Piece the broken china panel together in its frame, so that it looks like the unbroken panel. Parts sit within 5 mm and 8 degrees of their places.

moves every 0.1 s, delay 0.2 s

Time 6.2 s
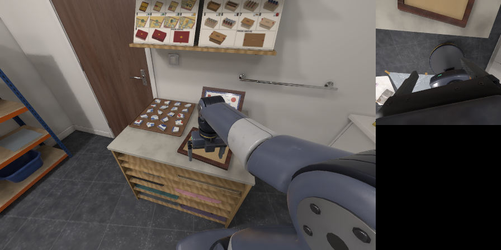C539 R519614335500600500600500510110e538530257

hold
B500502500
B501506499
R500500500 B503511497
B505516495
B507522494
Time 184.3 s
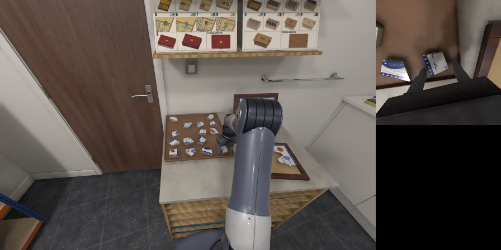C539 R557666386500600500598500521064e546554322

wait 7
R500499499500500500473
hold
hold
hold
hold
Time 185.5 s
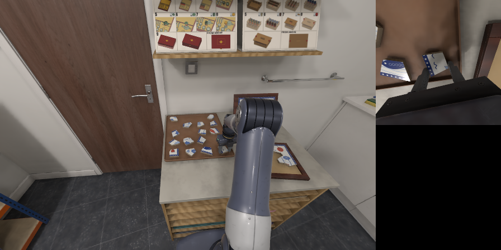C539 R557666386500600500598500521048e546554322

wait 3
R501499500
R501498500
R500496500
R500493500
R500490499
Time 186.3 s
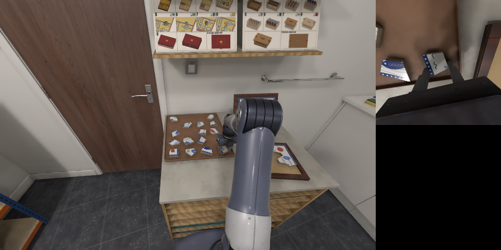C539 R557666387500600500598500521047e546554321

R500489499
R499490499
hold
hold
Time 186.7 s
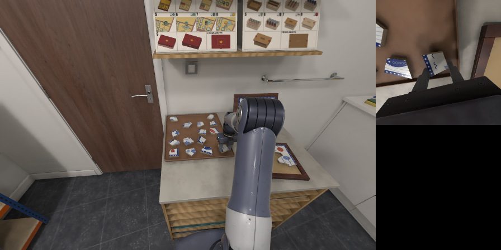C539 R557662387501600500598500521047e546552320

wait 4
R501499499
hold
hold
hold
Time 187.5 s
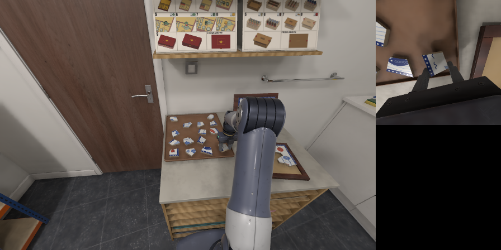C539 R557661387501600500598500521047e546552320

R500498499500501500500
R500496499500502500500
R501495499500504500500
R502493499500506500500
R504492500500508500500
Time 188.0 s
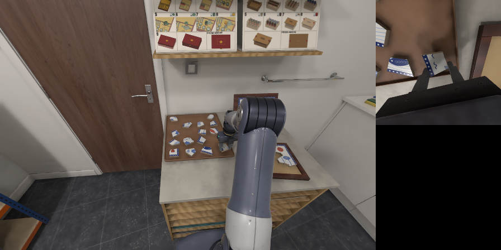C539 R557660387501600499598500517047e546552319

R507490500501510500500
R511490500501513500500
R514491501500515500500
R517492502500516500500
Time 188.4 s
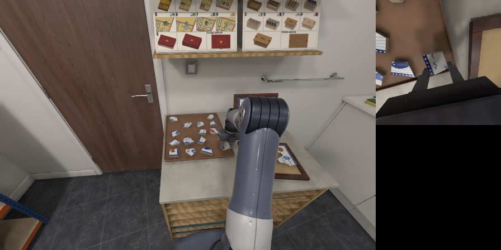C539 R560656387501600500600499502047e547551317

R519492501500518500500
R519492500500519500500
R518493500500518500500
R519494501500518500500
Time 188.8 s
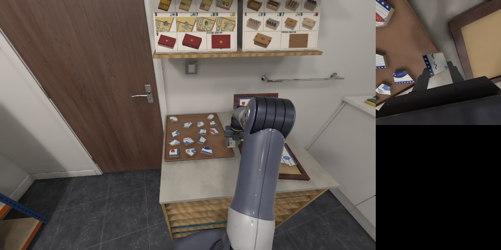C539 R568653388500600500597500475047e550551317

R519495501500518500500
R519496501500518500500
R519497501500518499500
R519498501501518499500
